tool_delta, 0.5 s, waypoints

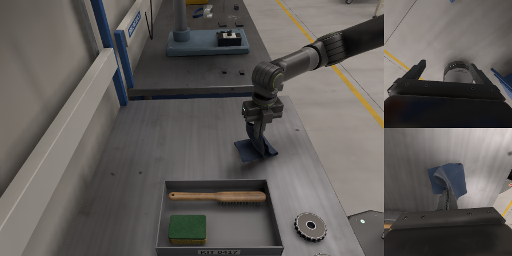R 185 563 625, 0 100 0, 99 0 16, 3. L 596 598 -88, 0 100 0, -69 0 72, 110. Camera 1547, -3 65 76, 100 5 0

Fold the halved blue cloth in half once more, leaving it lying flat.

R500528485499500500497 L500500500500500500500
